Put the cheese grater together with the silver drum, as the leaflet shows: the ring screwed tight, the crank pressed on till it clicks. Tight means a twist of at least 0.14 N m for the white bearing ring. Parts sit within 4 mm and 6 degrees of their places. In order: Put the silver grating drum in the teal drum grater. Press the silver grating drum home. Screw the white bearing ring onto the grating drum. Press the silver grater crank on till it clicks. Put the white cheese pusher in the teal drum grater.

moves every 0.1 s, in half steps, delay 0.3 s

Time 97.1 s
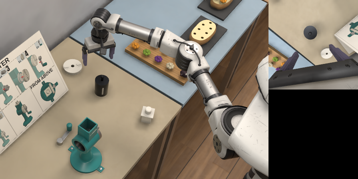C550 R499844571499600501410500456106e581788533

hold
hold
B504500500
B516500500
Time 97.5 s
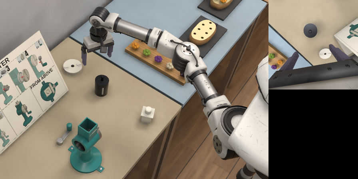C550 R498844573499600500413499451106e579788532

B532500500
B547500500
B556500500
B556500500
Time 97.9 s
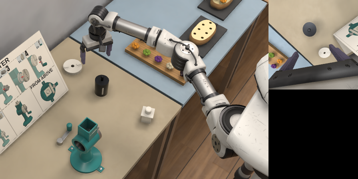C550 R496844574499600500413499451106e577788533

B548500500
B534500500
B517500500
hold
